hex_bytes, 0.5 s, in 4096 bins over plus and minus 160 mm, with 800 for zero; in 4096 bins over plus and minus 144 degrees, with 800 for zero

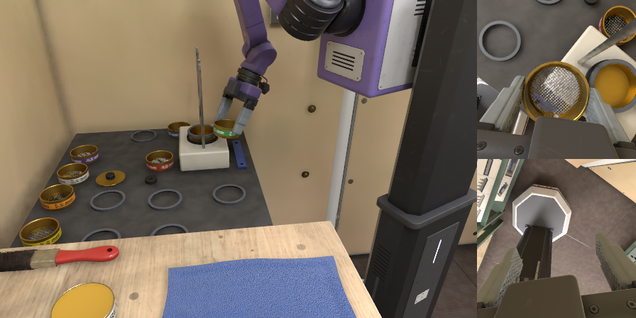R 313 213 1108, 0 100 0, 66 0 75, 94. L -30 426 950, -40 86 -30, -59 0 81, 77. Base. Camera 1339, 0 49 87, 100 1 0

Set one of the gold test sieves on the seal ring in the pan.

80080080080080080000093CB398B776479D9594BF800800800
